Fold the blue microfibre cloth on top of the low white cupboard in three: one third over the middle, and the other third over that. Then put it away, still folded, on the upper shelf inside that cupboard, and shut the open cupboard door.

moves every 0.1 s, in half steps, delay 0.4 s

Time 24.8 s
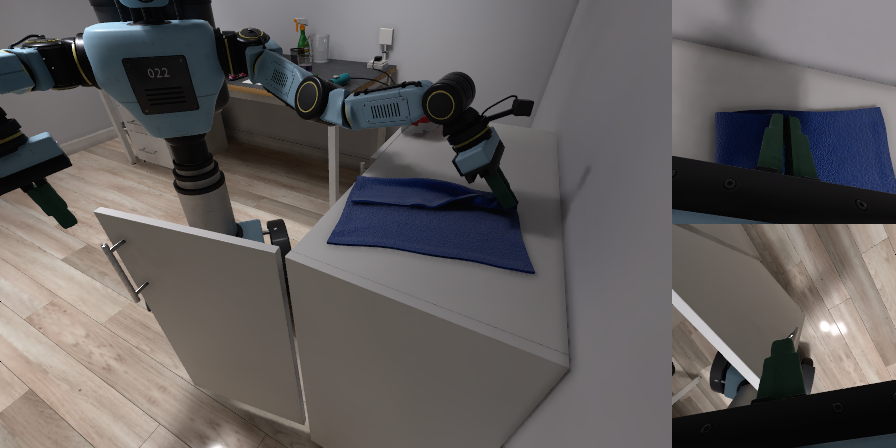C538 R392579351520598499427514433000e315539382 L579583367558574467450500414004e492557434

L497522484498506501500
hold
L500502500
hold
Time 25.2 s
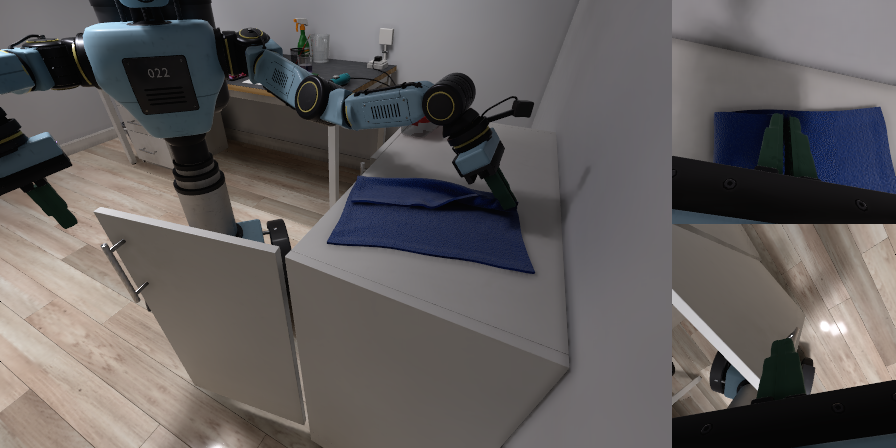C538 R392579351520598499427514433000e315539382 L579584367557575466449500414004e492557434

L495486498
L489462494
L469448490502498499500
L443448486503496501500
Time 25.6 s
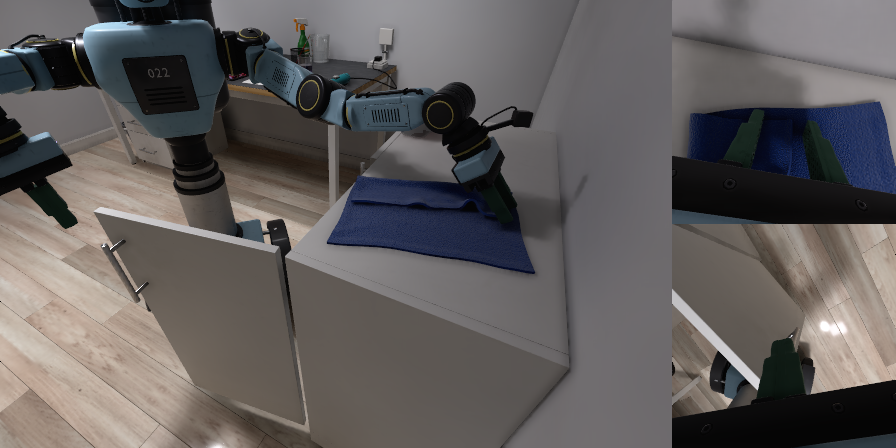C538 R392579351520598499427514433000e315539382 L578587365556574464447499415041e493556434

L420468484503494503500
L407488485503494503500
L400502484503494503500
L401504486505492502500
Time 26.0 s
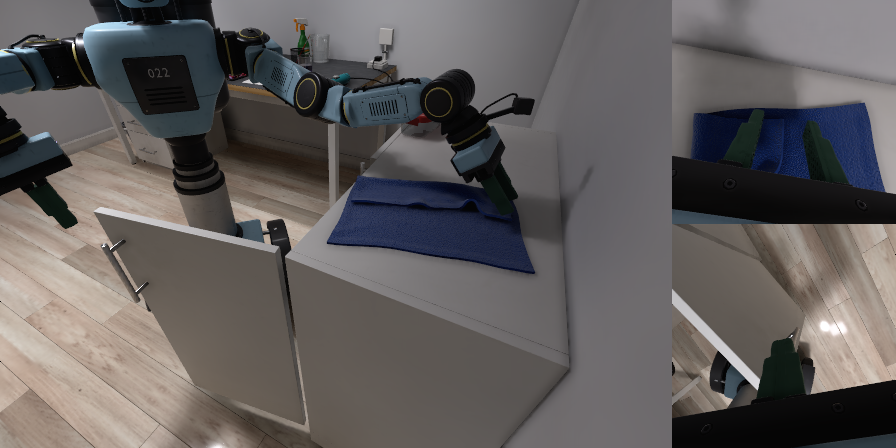C538 R392579351520598499427514433000e315539382 L575580364556575465447500415041e491555432

L399504486505492502500
L399506485503492503500e428524482
L400506484503492503500
L399504485506492504500
